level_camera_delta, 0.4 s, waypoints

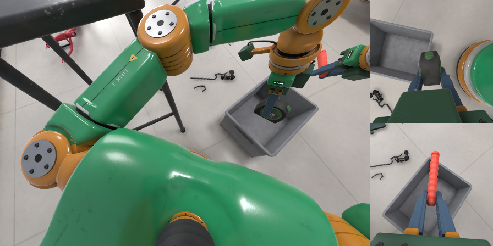R 444 322 298, 16 87 46, 94 0 -33, 17. L 238 312 168, 29 94 -18, -54 1 -84, 32. Head 19 69. Camera 745, 0 93 36, 100 0 0

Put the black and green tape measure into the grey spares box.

R499599500500500500483 L499599500500500500490
